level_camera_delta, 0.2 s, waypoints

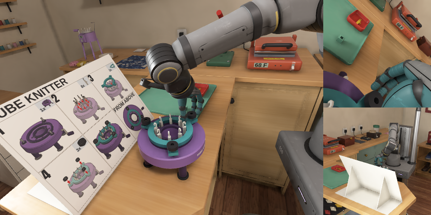R 51 304 448, 0 100 1, 66 0 75, 36, tips 13 16 104, 18 64 105, 3 63 105. Base. Camera 425, -6 52 85, 99 11 0

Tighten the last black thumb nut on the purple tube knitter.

R501498499500494500501t500500500m500500500 B500499500
